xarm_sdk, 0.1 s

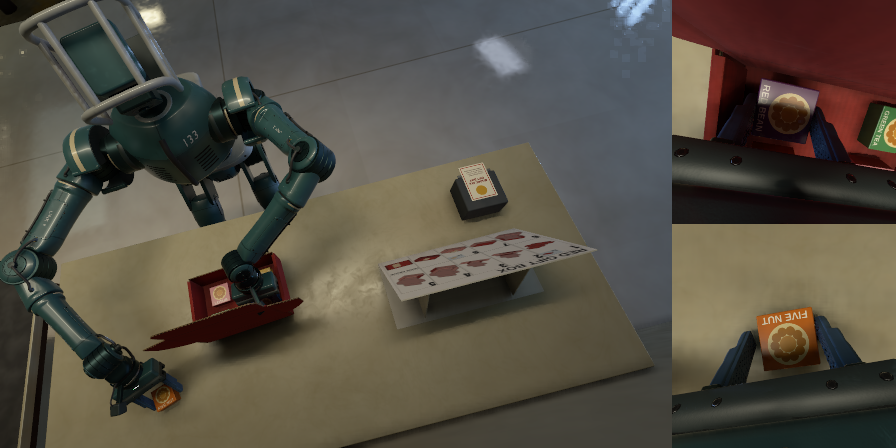R 676 -239 21, 51 15 -85, 29 -96 0, 67. L 535 90 44, 31 -1 -95, -1 -100 0, 55. Base. Camera 742 319 962, -38 3 -93, 31 95 -10
right.set_servo_cartesian([675.7, -238.8, 21.4, 179.7, -32.2, 17.0])
right.set_gripper_position(514)
left.set_servo_cartesian([535.1, 90.3, 43.6, 179.7, -18.1, -0.7])
left.set_gripper_position(428)
base.move(0.0, 0.0, 0.0)

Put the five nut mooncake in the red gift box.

right.set_servo_cartesian([675.5, -239.2, 23.2, 179.7, -32.3, 17.0])
right.set_gripper_position(406)
left.set_servo_cartesian([534.9, 90.5, 28.7, 179.8, -18.1, -0.7])
left.set_gripper_position(395)
